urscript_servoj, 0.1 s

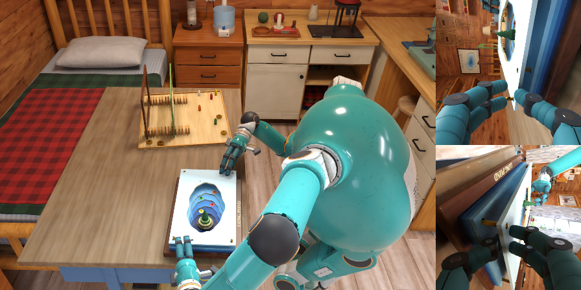R joints 38 3 -19 124 -120 81 140, 351 128 912, 0 95 -32, -8 32 94, 0, tips 0 -9 145, 12 8 145, -12 6 145. L joints 82 119 -125 99 34 77 29, 334 452 915, 58 -80 -16, -9 13 -99, 8, tips 0 16 145, 12 -9 146, -12 -9 145. Torso joints 414. Base. Camera -21 974 1765, 34 -71 -62, -90 -43 0
servoj([0.6575, 0.0456, -0.3386, 2.1573, -2.0904, 1.4181, 2.4422]) # right
rq_move(255) # right
set_thumb([0.000, -0.009, 0.145]) # right
set_index([0.012, 0.008, 0.145]) # right
set_middle([-0.012, 0.006, 0.145]) # right
servoj([1.4372, 2.0750, -2.1803, 1.7274, 0.5906, 1.3412, 0.5096]) # left
rq_move(240) # left
set_thumb([0.000, 0.016, 0.145]) # left
set_index([0.012, -0.009, 0.146]) # left
set_middle([-0.012, -0.009, 0.145]) # left
set_torso([0.414])
set_base([0.000, 0.000, 0.0000])

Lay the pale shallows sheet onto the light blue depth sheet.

servoj([0.6640, 0.0460, -0.3384, 2.1610, -2.0927, 1.4237, 2.4513]) # right
set_thumb([0.000, -0.010, 0.145]) # right
set_index([0.012, 0.009, 0.145]) # right
set_middle([-0.012, 0.007, 0.145]) # right
servoj([1.4318, 2.1023, -2.1618, 1.7070, 0.5722, 1.3700, 0.5383]) # left
rq_move(239) # left
set_thumb([0.000, 0.015, 0.144]) # left
set_index([0.012, -0.010, 0.146]) # left
set_middle([-0.012, -0.011, 0.145]) # left
set_base([0.000, 0.000, 0.0001])
